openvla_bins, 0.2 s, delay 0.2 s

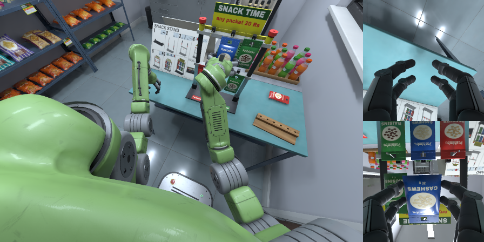R 182 -261 536, 39 -58 71, -91 -35 21, 70, tips 19 -45 146, 18 41 147, -18 42 147, -18 -44 147. L -181 -196 758, 1 36 93, -100 -2 2, 32, tips 18 24 147, 18 -24 147, -18 -24 146, -18 24 146. Base. Camera 641, 0 -51 -86

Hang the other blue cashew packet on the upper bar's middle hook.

127 127 126 129 130 127 112 128 128 128 128 128 128 128 128 128 128 128 128 128 128 128 128 128 128 65 128 128 128 128 128 128 128 128 128 128 128 128 128 128 128
